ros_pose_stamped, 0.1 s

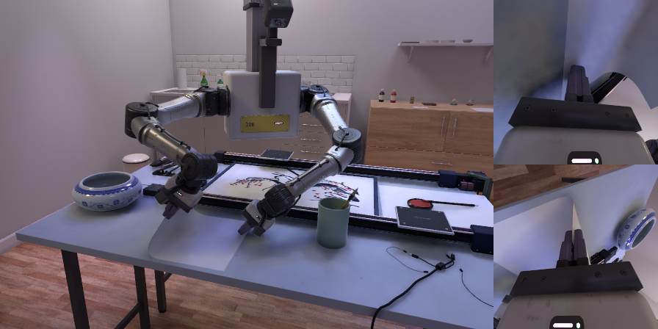R 561 -393 904, -26 -48 -83, -39 -74 55, 2. L 467 -166 776, -33 -60 -73, -36 -63 69, 0. Base. Camera 1481 -357 1333, -93 19 -31, 20 98 0
right_pose: {position: {x: 0.5614, y: -0.3929, z: 0.9039}, orientation: {x: 0.929, y: -0.232, z: -0.072, w: 0.279}}
right_gripper: {position: 0.0016}
left_pose: {position: {x: 0.4670, y: -0.1658, z: 0.7760}, orientation: {x: 0.899, y: -0.236, z: -0.091, w: 0.359}}
left_gripper: {position: 0.0000}
base: {forward: 0.0000, left: 0.0000, turn_left: 0.000}

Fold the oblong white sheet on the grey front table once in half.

right_pose: {position: {x: 0.5756, y: -0.3650, z: 0.8863}, orientation: {x: 0.916, y: -0.229, z: -0.082, w: 0.318}}
right_gripper: {position: 0.0000}
left_pose: {position: {x: 0.4638, y: -0.1644, z: 0.7710}, orientation: {x: 0.900, y: -0.237, z: -0.091, w: 0.355}}
base: {forward: 0.0000, left: -0.0001, turn_left: 0.000}
